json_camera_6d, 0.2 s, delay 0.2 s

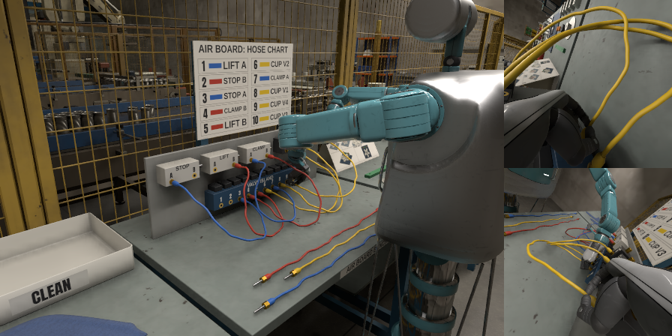R 315 -98 1503, -1 95 32, -71 22 -67, 0, tips 18 36 106, 19 52 108, 7 43 64. L 158 70 1403, -42 79 44, -70 2 -71, 0, tips 18 -37 106, 19 -52 107, 7 -44 65. Base. Camera 541, 0 -95 -30
{"right": {"position": [0.315, -0.098, 1.503], "rotation": [0.703, 0.230, -0.673, -0.711, 0.218, -0.668], "gripper": 0.000, "thumb": [0.018, 0.036, 0.106], "index": [0.019, 0.052, 0.108], "middle": [0.007, 0.043, 0.064]}, "left": {"position": [0.158, 0.070, 1.403], "rotation": [0.576, 0.610, -0.544, -0.700, 0.025, -0.714], "gripper": 0.000, "thumb": [0.018, -0.037, 0.106], "index": [0.019, -0.052, 0.107], "middle": [0.007, -0.044, 0.065]}, "base": [0.000, 0.000, 0.000]}

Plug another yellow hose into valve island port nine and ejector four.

{"right": {"position": [0.314, -0.098, 1.504], "rotation": [0.701, 0.232, -0.675, -0.714, 0.217, -0.666], "gripper": 0.000, "thumb": [0.019, 0.045, 0.100], "index": [0.021, 0.046, 0.102], "middle": [0.007, 0.044, 0.068]}, "left": {"position": [0.157, 0.070, 1.403], "rotation": [0.578, 0.610, -0.541, -0.698, 0.026, -0.716], "gripper": 0.000, "thumb": [0.019, -0.045, 0.101], "index": [0.020, -0.047, 0.102], "middle": [0.007, -0.044, 0.066]}, "base": [0.000, 0.000, 0.000]}
